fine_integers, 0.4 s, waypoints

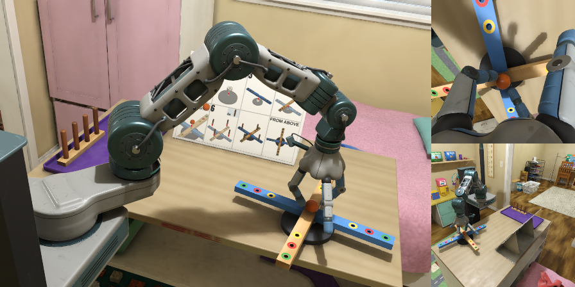R 410 -486 89, 0 1 -100, 39 -92 -1, 38, tips 0 -28 157, 124 0 138, 0 29 158, -124 0 138. Base. Camera -529 -485 773, 82 24 -51, 32 -95 7
40978,-48555,8869,-30720,-6156,48,3752,0,-2784,15685,12380,0,13835,0,2868,15751,-12374,0,13841,0,0,0

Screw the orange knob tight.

40955,-48461,8901,-28263,-13523,83,3793,0,-2786,15689,12408,0,13803,0,2879,15746,-12403,0,13808,19,-1,-2
